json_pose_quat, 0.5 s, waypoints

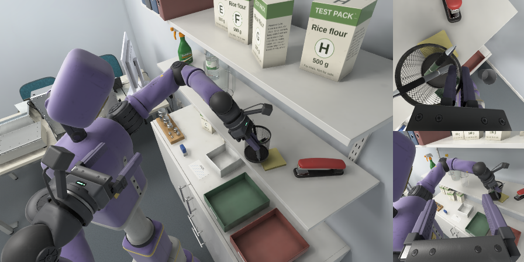R 215 -85 802, 8 99 -7, 100 -9 -4, 68. L 433 211 556, 59 -5 -81, -8 -100 1, 7. Camera 471 -294 1105, -30 66 -69, 95 30 -13
{"right": {"position": [0.215, -0.085, 0.802], "rotation": [0.473, -0.549, -0.484, -0.491], "gripper": 0.068}, "left": {"position": [0.433, 0.211, 0.556], "rotation": [0.016, 0.950, -0.038, 0.310], "gripper": 0.007}}

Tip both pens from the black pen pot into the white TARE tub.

{"right": {"position": [0.216, -0.087, 0.802], "rotation": [0.472, -0.549, -0.484, -0.492]}, "left": {"position": [0.390, 0.120, 0.543], "rotation": [-0.030, 0.946, 0.098, 0.308], "gripper": 0.000}}
